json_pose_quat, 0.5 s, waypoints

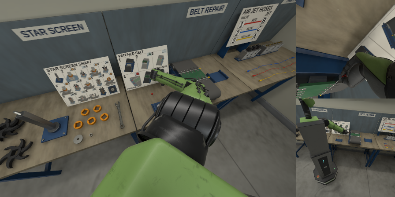R 268 -698 111, -56 -82 -5, 46 -26 -85, 3, tips 15 37 123, 24 54 125, 7 57 125, -10 43 56. Base. Head -56 56. Camera 89 -59 697, 31 -46 -83, -83 -56 0
{"arm": {"position": [0.268, -0.698, 0.111], "rotation": [0.014, -0.397, -0.608, 0.688], "gripper": 0.003, "thumb": [0.015, 0.037, 0.123], "index": [0.024, 0.054, 0.125], "middle": [0.007, 0.057, 0.125], "ring": [-0.010, 0.043, 0.056]}, "base": [0.000, 0.000, 0.000], "head": [-0.978, 0.980]}

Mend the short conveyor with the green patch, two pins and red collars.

{"arm": {"position": [0.261, -0.706, 0.112], "rotation": [0.029, -0.387, -0.605, 0.695], "gripper": 0.000, "thumb": [0.015, 0.051, 0.119], "index": [0.022, 0.048, 0.123], "middle": [0.006, 0.047, 0.119], "ring": [-0.010, 0.042, 0.056]}, "base": [0.000, 0.000, -0.001]}
